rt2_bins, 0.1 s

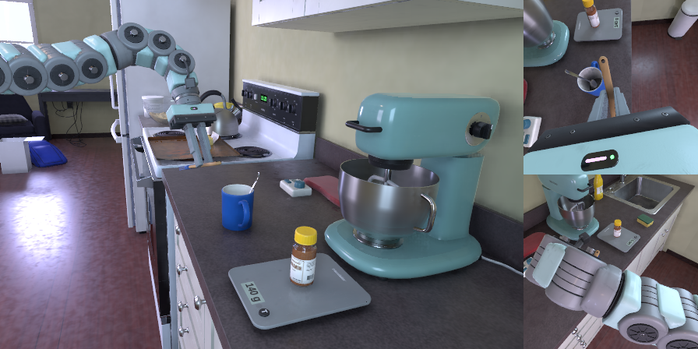R 776 -52 157, 14 -52 -84, -97 -26 0, 15. Base. Camera 607 -892 406, 34 89 -31, 94 -35 5

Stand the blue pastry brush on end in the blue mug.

0 135 123 142 112 123 139 255 128 128 128
